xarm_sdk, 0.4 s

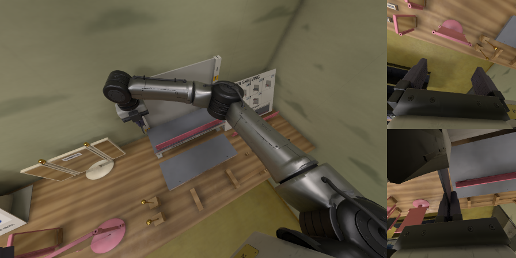R 599 -36 328, -1 0 -100, -14 -99 0, 3. L 350 341 439, 0 0 -100, 0 -100 0, 94. Head -35 58. Camera 216 -39 764, 43 -30 -85, -57 -82 0
right.set_servo_cartesian([598.7, -36.0, 327.7, 180.0, 0.4, -7.9])
right.set_gripper_position(23)
left.set_servo_cartesian([350.4, 340.8, 439.1, 180.0, 0.0, 0.0])
left.set_gripper_position(850)
head.move(-34.9, 58.0)

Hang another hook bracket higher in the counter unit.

right.set_servo_cartesian([600.1, -35.8, 324.2, 180.0, 0.4, -8.0])
right.set_gripper_position(3)
left.set_servo_cartesian([350.8, 340.4, 439.3, 180.0, 0.0, 0.0])
head.move(-34.8, 58.0)
